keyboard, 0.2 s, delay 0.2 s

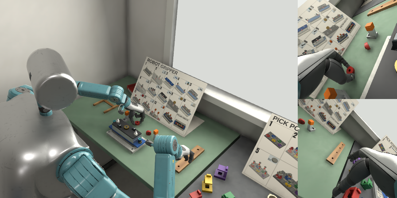R 144 862 771, 0 100 0, 75 0 67, 96, tips 15 -12 123, 21 106 124, 4 106 125. L -39 953 1160, 0 100 0, -93 0 -36, 11, tips 16 -29 124, 16 -66 125, 6 -44 70. Base. Camera 970, 2 57 82, 100 -3 0

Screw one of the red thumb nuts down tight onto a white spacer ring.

L> a15 r31 s11 x11 thumb 0 7 2 index -2 -7 3 middle 0 0 -2
